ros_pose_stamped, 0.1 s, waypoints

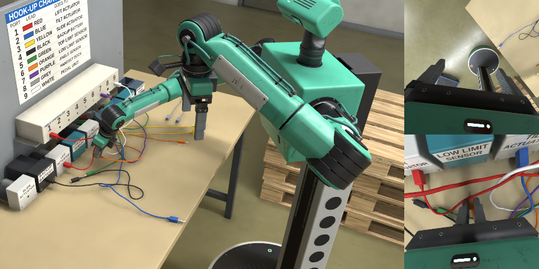R 693 -337 844, 29 -20 -94, -58 -81 -1, 11. L 505 319 1403, 0 0 -100, 0 -100 0, 110. Base. Camera 753 1182 1968, -25 -79 -56, -96 25 8
right_pose: {position: {x: 0.6926, y: -0.3370, z: 0.8443}, orientation: {x: 0.937, y: -0.301, z: 0.173, w: 0.050}}
right_gripper: {position: 0.0108}
left_pose: {position: {x: 0.5049, y: 0.3190, z: 1.4034}, orientation: {x: 1.000, y: 0.000, z: -0.001, w: 0.001}}
left_gripper: {position: 0.1100}
base: {forward: 0.0000, left: 0.0000, turn_left: 0.000}

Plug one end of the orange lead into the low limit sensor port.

right_pose: {position: {x: 0.7167, y: -0.3556, z: 0.8443}, orientation: {x: 0.937, y: -0.298, z: 0.175, w: 0.049}}
right_gripper: {position: 0.0000}
left_pose: {position: {x: 0.5046, y: 0.3189, z: 1.4036}, orientation: {x: 1.000, y: 0.000, z: -0.001, w: 0.001}}
